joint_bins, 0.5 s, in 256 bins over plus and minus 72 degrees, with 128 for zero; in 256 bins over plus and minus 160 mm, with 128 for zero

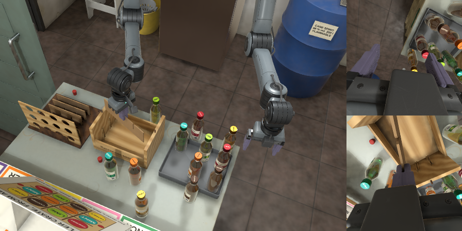R joints 10 2 -17 86 41 -97 99, 470 -199 1093, 0 0 -100, -84 55 0, 3. L joints 22 3 9 80 -1 -102 -8, 552 327 1164, 0 0 -100, 0 -100 0, 94. Torso joints 786. Base. Camera 1204 70 2134, -60 -6 -80, -18 98 6

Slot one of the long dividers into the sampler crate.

126 118 143 111 109 149 106 1 128 128 128 128 128 128 128 255 128 128 128 128
